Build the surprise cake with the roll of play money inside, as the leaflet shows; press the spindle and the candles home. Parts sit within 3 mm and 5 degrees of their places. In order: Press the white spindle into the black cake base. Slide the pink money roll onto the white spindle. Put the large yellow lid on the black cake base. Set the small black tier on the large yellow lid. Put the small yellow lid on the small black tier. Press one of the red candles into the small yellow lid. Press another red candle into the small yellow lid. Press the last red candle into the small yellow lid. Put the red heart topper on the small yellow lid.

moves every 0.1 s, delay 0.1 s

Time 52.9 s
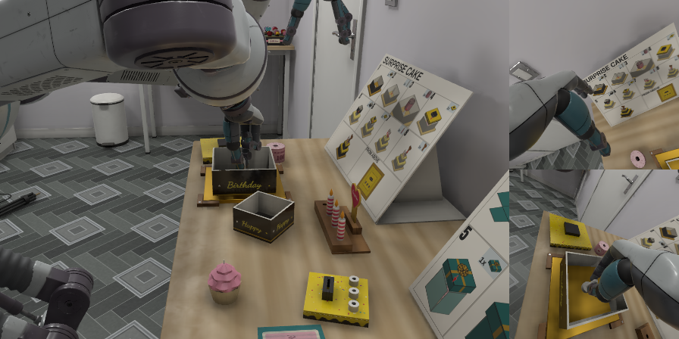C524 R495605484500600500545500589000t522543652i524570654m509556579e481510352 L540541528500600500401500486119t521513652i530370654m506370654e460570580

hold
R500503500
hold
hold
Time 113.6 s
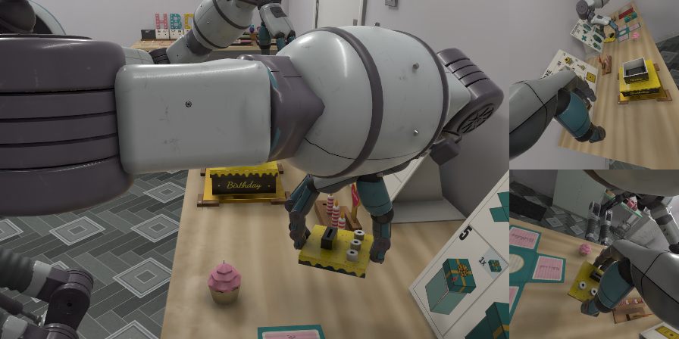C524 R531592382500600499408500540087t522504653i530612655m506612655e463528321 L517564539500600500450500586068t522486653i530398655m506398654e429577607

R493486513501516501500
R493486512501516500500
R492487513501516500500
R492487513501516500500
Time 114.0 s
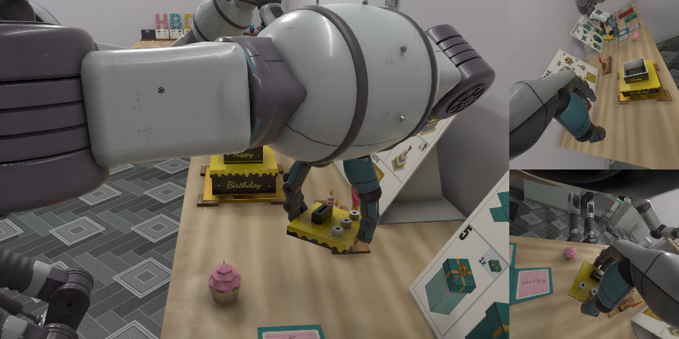C524 R528586387500600499420500559087t522504653i530612655m506612655e459526318 L517564539500600500450500586068t522486653i530398655m506398654e429577607

R492487512501516500500
R492488512500516500500
R493491512501516500500
R493494513501516500500
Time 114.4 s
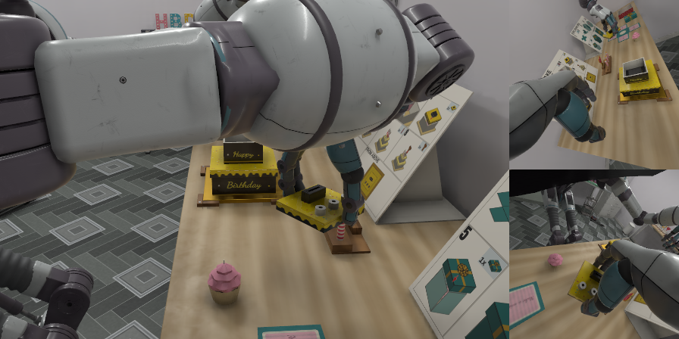C524 R524580393500600499436501577087t522504653i530612655m506612655e454525314 L517564539500600500450500586068t522486653i530398655m506398654e429577607

R492497513501516500500
R493498513501516500500
R493499512501516500500e488505490
R493498513501516500500
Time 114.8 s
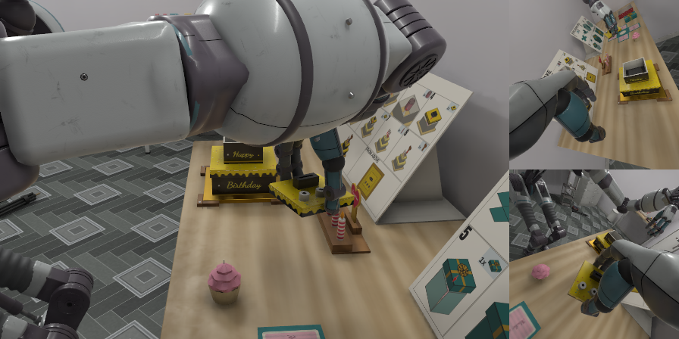C524 R521578398500600499455500590087t522504653i530612655m506612655e450524310 L517564539500600500450500586068t522486653i530398655m506398654e429577607

R493498513501516500500
R493498513501516500500
R493498513500516499500
R493498512500515499500
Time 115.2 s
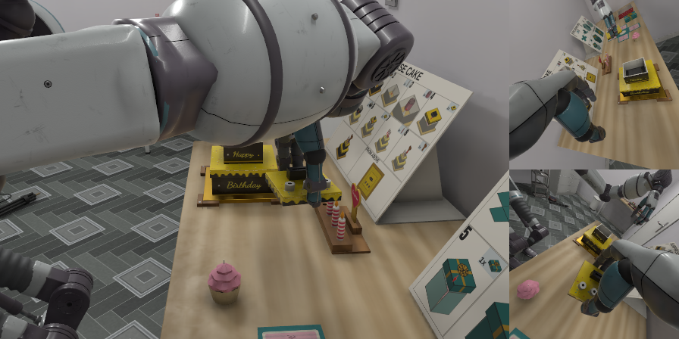C524 R518578404499600500478500597087t522504653i530612655m506612655e445525307 L517564539500600500450500586068t522486653i530398655m506398654e429577607

R493499511501514500500
R495499510501512500500
R496499507501509500500
R497499505500505499500
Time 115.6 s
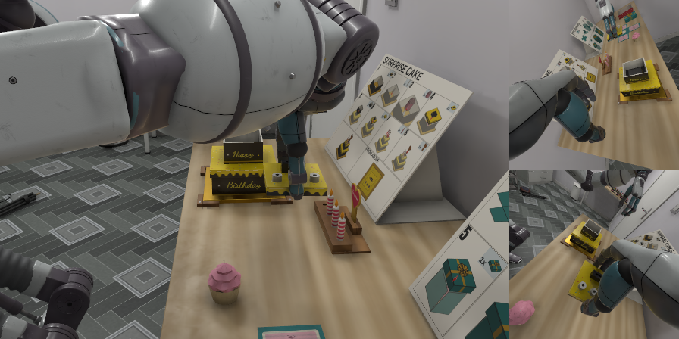C524 R516577409499600500498500600087t522504653i530612655m506612655e441524305 L517563539500600500450500586068t522486653i530398655m506398654e429577607

R499500502500503499500
hold
Rt501514500
hold
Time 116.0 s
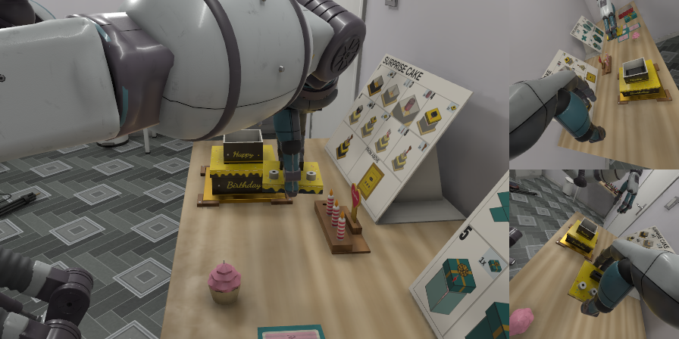C524 R515577410500600500504500600087t522504653i530612655m506612655e440524304 L517563539500600500450500586068t522486653i530398655m506398654e429576607

hold
B500504500
B500511500
B500520500
B500526500
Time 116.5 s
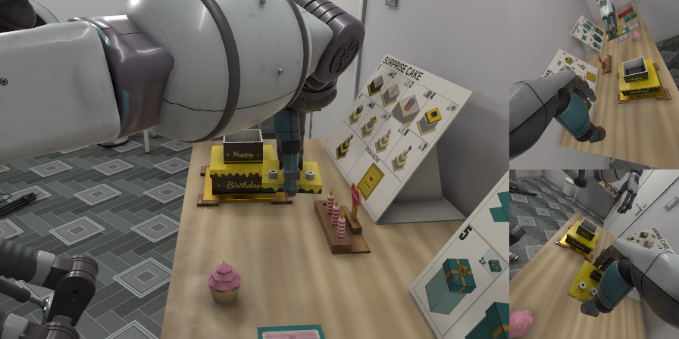C524 R515577414500600500504500600087t522504653i530612655m506612655e439524308 L516563542500600500450500587068t522486653i530398655m506398654e428576611

B500531500
B500532500
B500532500
B500529500
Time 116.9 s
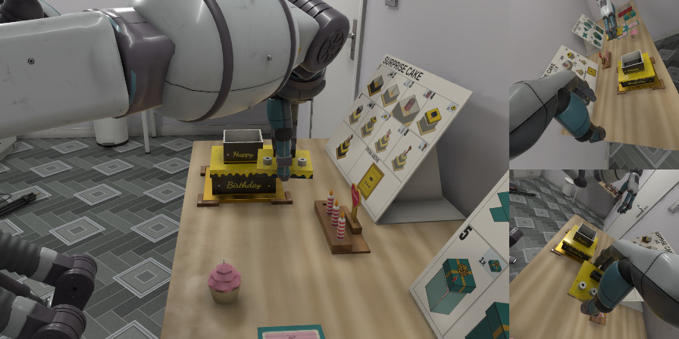C524 R513577427500600500504500600087t522504653i530612655m506612655e438524321 L514564556500600500450500586068t522486653i530398655m506398654e426576624

B500524500
B500517500
R500500498 B500509500
hold
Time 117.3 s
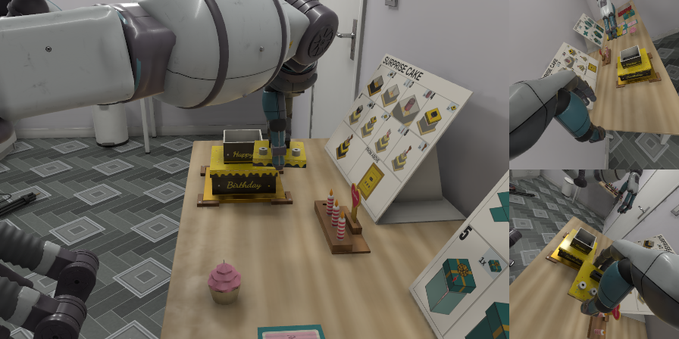C524 R512577435500600499504500600087t522504653i530612655m506612655e437524328 L513564564500600499450501586068t522486653i530398655m506398654e425576631

hold
hold
hold
hold
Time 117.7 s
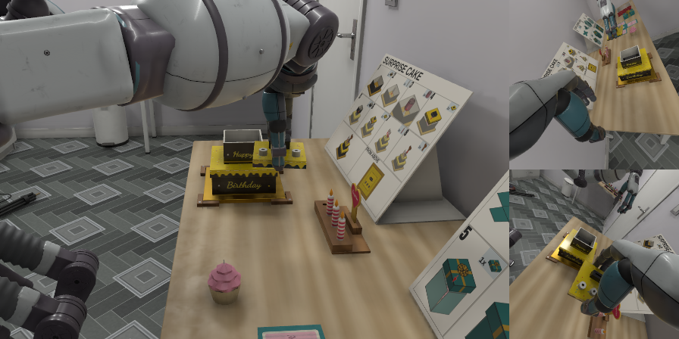C524 R512577434500600500504500600087t522504653i530612655m506612655e436524329 L513563563500600500450500587068t522486653i530398655m506398654e425577631

R499500502500502500500
R498500504500504500500
R497500508500506500500
R496499512500509500500
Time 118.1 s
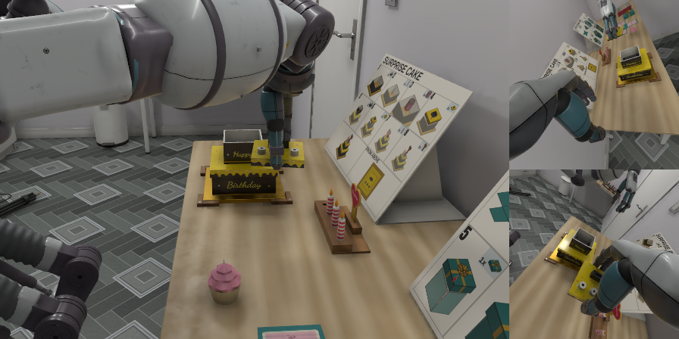C524 R511577437500600500509500600087t522504653i530612655m506612655e436524329 L513563564500600500450500586068t522486653i530398655m506398654e425576632

R495499515500512499500
R494499517500514499500
R493499518500515499500
R494499518501515499500
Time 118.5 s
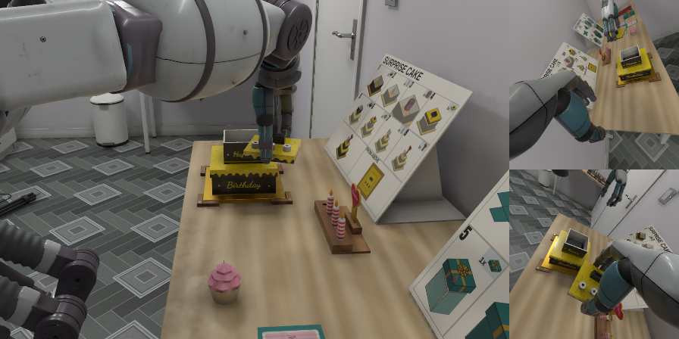C524 R509577443500600499525501597087t522504653i530612655m506612655e436522329 L513563564500600500450500586068t522486653i530398655m506398654e425576632

R494499518501515500500
R494500517500515500500
R493499517500515499500
R493499518500514499500e505492505
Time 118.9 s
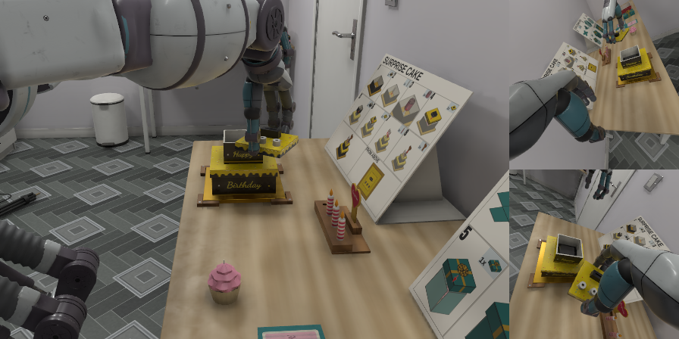C524 R507577450500600499546501589087t522504653i530612655m506612655e436518330 L513564564500600500450500586068t522486653i530398655m506398654e425576632

R493499518500514499500
R494500518500515499500
R494500518500515499500
R494500518500515500500
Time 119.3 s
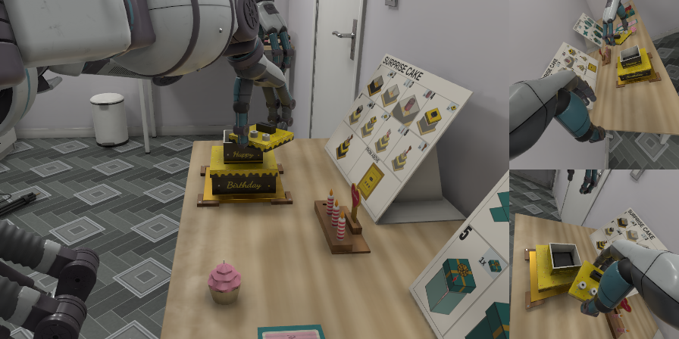C524 R504576458501600499564500577087t522504653i530612655m506612655e439514333 L513564564500600500450500587068t522486653i530398655m506398654e425576632

R494500518500515500500
R494499518500515499500
R494499518500514499500
R493500518500514500500
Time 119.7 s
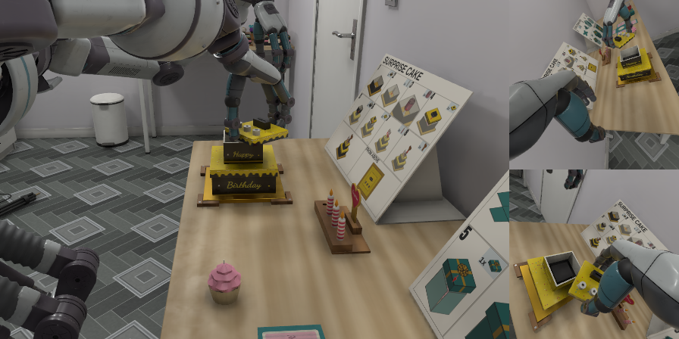C524 R502576465501600499579500561087t522504653i530612655m506612655e444507339 L513564564500600500450500586068t522486653i530398655m506398654e425576632

R494500518500515500500e518486522
R494499518500515499500
R494500518500515499500
R493499518499514499500
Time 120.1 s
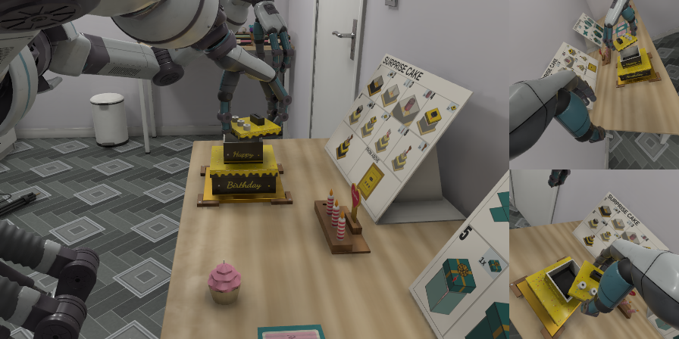C524 R499576473501600499591500542087t522504653i530612655m506612655e451500348 L513564564500600500450500586068t522486653i530398655m506398654e425576632

R493499518499514500500
R494500518500515500500
R495502517500515500500
R496505515499514500500
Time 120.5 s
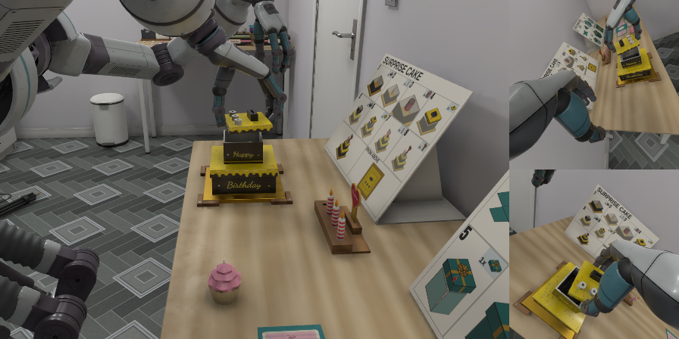C524 R497576480501600499598500522087t522504653i530612655m506612655e459492361 L513563564500600500450500586068t522486653i530398655m506398654e425576632

R497509511499512500500e516493528
R498512507499509500500e514499521
R499511503500505499500
R500508501500502499500t499514501i499492501m501494499
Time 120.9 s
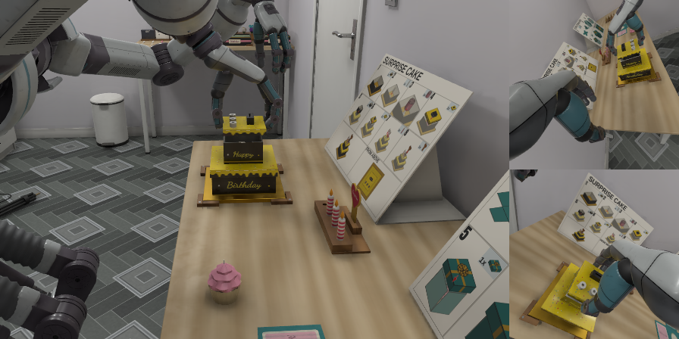C524 R496580484500600498600500506087t522504653i530612655m506612655e465489373 L513564564500600500450500586068t522486653i530398655m506398654e425576632

hold
R500501500
hold
hold
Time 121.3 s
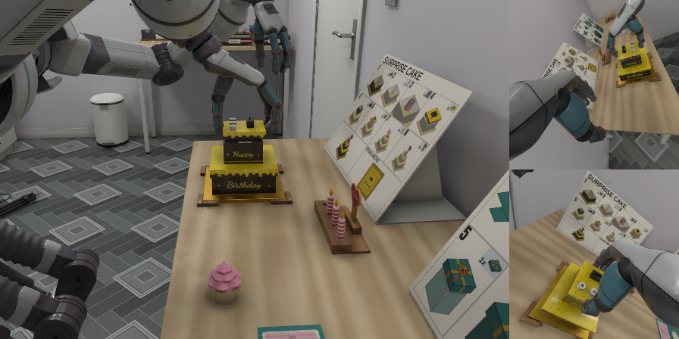C524 R496581484501600498600499505087t521504654i530612655m506612654e466489374 L513563564500600500450500586068t522486653i530398655m506398654e425576632

R500500500
hold
R499501500501500501500
R499502500
R499502500
R499502500501500500500
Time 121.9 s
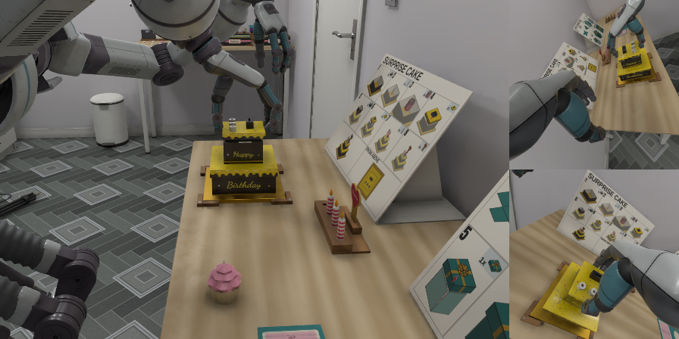C524 R496582484500600499600500505087t521504654i530612655m506612654e466489374 L513563564500600500450500586068t522486653i530398655m506398654e425576632

R499502500502500500500
hold
R500501500
Rt501514500i500492500m500495499
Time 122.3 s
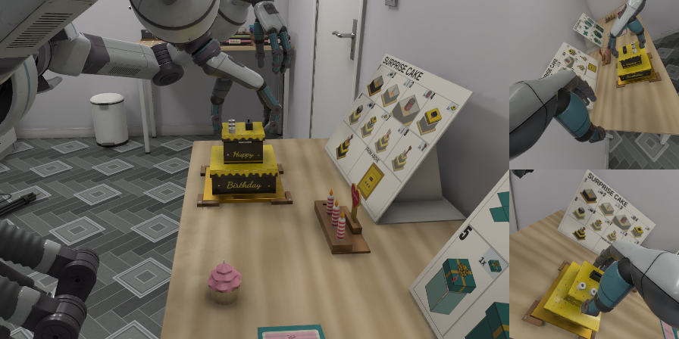C524 R495583484500600501600500505087t521504654i530612655m506612654e466490373 L513563564500600500450500586068t522486653i530398655m506398654e425576632

hold
hold
hold
R500500499501501501500
hold
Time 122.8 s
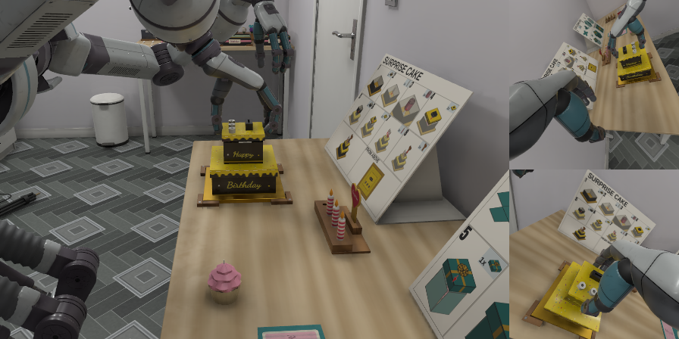C524 R495583485500600501600500505087t522504653i530612655m506612654e466490373 L513563564500600500450500586068t522486653i530398655m506398654e425576632

R500501499
R500501500501500500500
R500501500
R500501500
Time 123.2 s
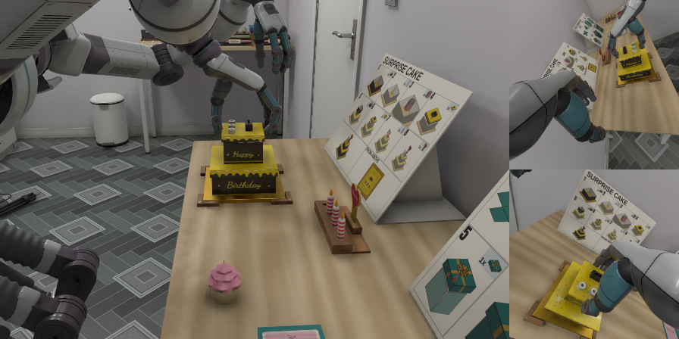C524 R495583484499600502600501504087t522504653i530612655m506612654e466491372 L513564564500600500450500586068t522486653i530398655m506398654e425576632

R500502500
R500502500
R500502500
R500502500
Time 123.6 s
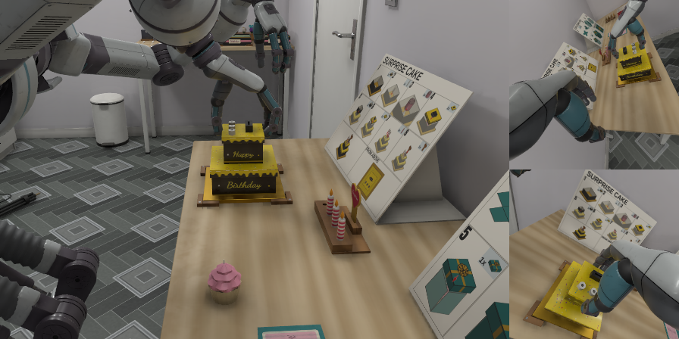C524 R495584484499600502600501504087t522504653i530612655m506612654e466491372 L513564564500600500450500586068t522486653i530398655m506398654e425576632

hold
R499501500
hold
hold
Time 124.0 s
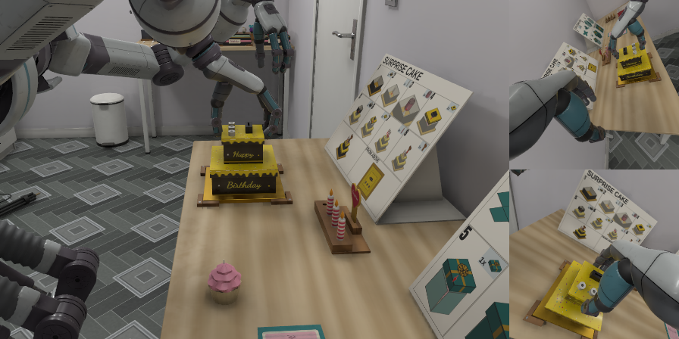C524 R495585484499600502600501504087t522504653i530612655m506612654e467492372 L513564564500600500450500586068t522486653i530398655m506398654e425576632

hold
R500501500
hold
R500502500
R500502500
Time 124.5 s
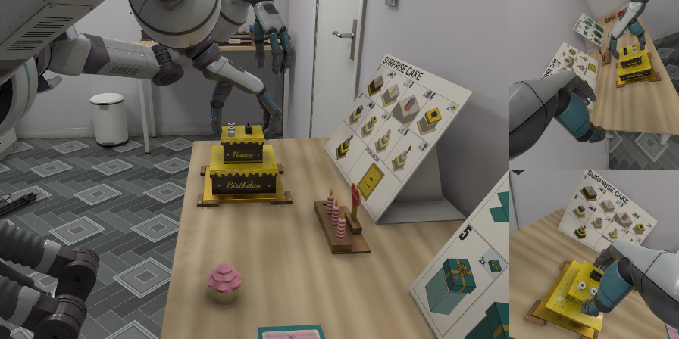C524 R495585484499600502600501504087t522504653i530612655m506612654e467492372 L513564564500600500450500586068t522486653i530398655m506398654e425576632

R500503500
R501503500
R501503500
R500503500
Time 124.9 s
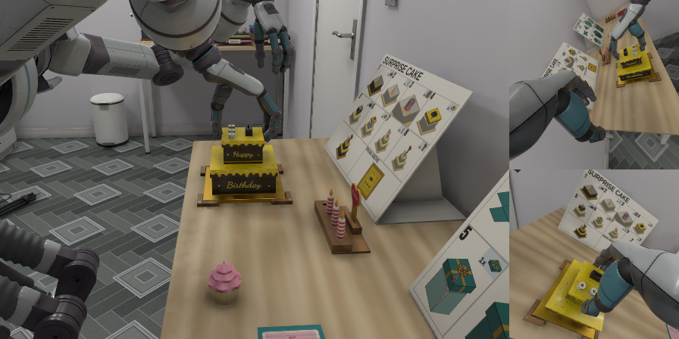C524 R495586484499600502600501504087t522504653i530612655m506612654e467492372 L513563564500600500450500586068t522486653i530398655m506398654e425576632

hold
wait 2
R500500500t501507500i500496500m500497500
R500499501t500499500i500499500m500499500
Ri500501500m500501500
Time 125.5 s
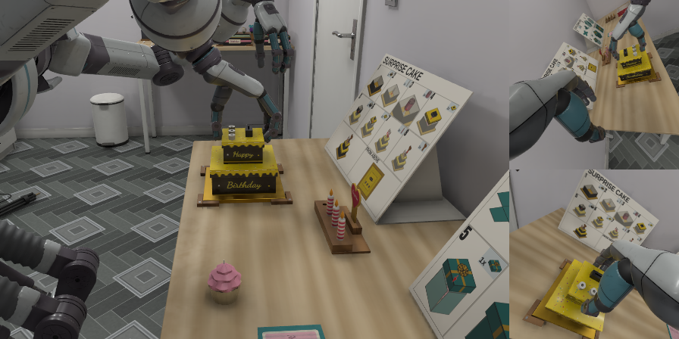C524 R495587484499600502600500504088t522504653i530612655m506612654e468493373 L513564564500600500450500586068t522486653i530398655m506398654e425576632

hold
Rt500501500i500501500m500502500
Rt500499500i500502500
Rt500495500i500505500m500505500
Rt500491500i500508500m500508500
Rt500491500i500508500m500510500
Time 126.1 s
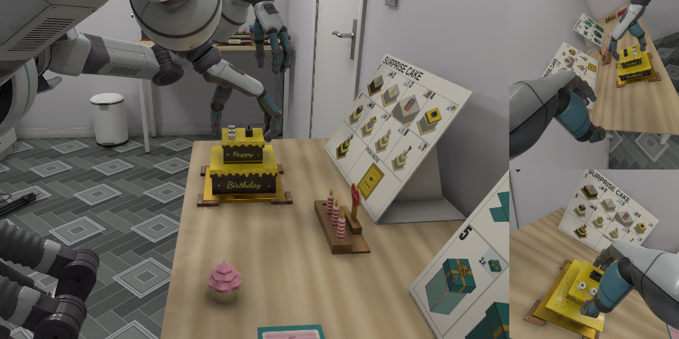C524 R495586485499600502600501504095t522500653i530616655m506615654e468492373 L513563564500600500450500586068t522486653i530398655m506398654e425576632

Rt500493500i500503501m500508501
Ri500504500
hold
hold
